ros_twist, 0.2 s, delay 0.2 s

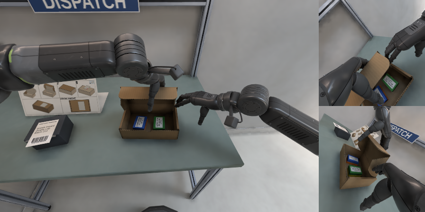R 446 -152 113, 22 26 -94, 60 72 34, 96, tips 15 -12 123, 21 106 124, 4 107 125, -12 107 122, -28 105 102. L 467 -21 185, 0 0 -100, -91 42 0, 96, tips 15 12 123, 21 -106 124, 4 -106 126, -13 -107 122, -28 -103 103. Base. Head -4 40. Camera 104 -7 491, 72 -5 -69, -7 -100 0

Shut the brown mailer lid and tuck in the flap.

right_twist: {linear: {x: 0.081, y: -0.095, z: 0.000}, angular: {x: -0.14, y: 0.12, z: -0.01}}
right_gripper: {position: 0.096}
right_thumb: {thumb_x: 0.000, thumb_y: 0.000, thumb_z: 0.000}
right_index: {index_x: 0.000, index_y: 0.000, index_z: 0.000}
right_middle: {middle_x: 0.000, middle_y: 0.000, middle_z: 0.000}
right_ring: {ring_x: 0.000, ring_y: 0.000, ring_z: 0.000}
right_little: {little_x: 0.000, little_y: 0.000, little_z: 0.000}
left_twist: {linear: {x: -0.038, y: -0.028, z: -0.075}, angular: {x: 0.08, y: 0.19, z: 0.01}}
left_gripper: {position: 0.096}
left_thumb: {thumb_x: 0.000, thumb_y: 0.000, thumb_z: 0.000}
left_index: {index_x: 0.000, index_y: 0.000, index_z: 0.000}
left_middle: {middle_x: 0.000, middle_y: 0.000, middle_z: 0.000}
left_ring: {ring_x: 0.000, ring_y: 0.000, ring_z: 0.000}
left_little: {little_x: 0.000, little_y: 0.000, little_z: 0.000}
cmd_vel: {linear: {x: 0.000, y: 0.000}, angular: {z: 0.00}}
head: {pan: 0.00, tilt: 0.00}
